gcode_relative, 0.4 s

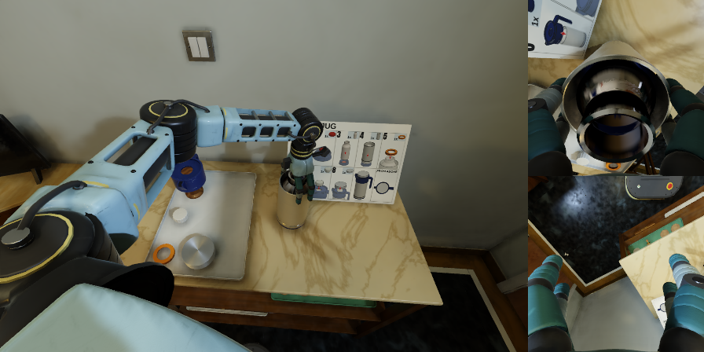R 364 -304 419, 0 0 -100, 0 100 0, 112, tips 19 -66 131, 19 66 131, -19 66 131, -19 -66 131. L 554 218 185, 0 0 -100, -59 -81 0, 98, tips 19 58 132, 19 -56 132, -19 -58 132, -19 56 132. Base. Head 34 48. Camera 117 43 737, 55 38 -74, 56 -83 0

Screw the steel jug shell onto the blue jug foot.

T2 G91 G1 X0.5 Y0.0 Z2.9 A0.0 B0.0 C-0.2 S91.3
T2 M100 (thumb) 1.0 30.5 -2.0
T2 M100 (index) -2.0 -46.6 1.9
T2 M100 (middle) -2.0 -43.6 -0.1
T2 M100 (ring) -2.0 43.0 0.8
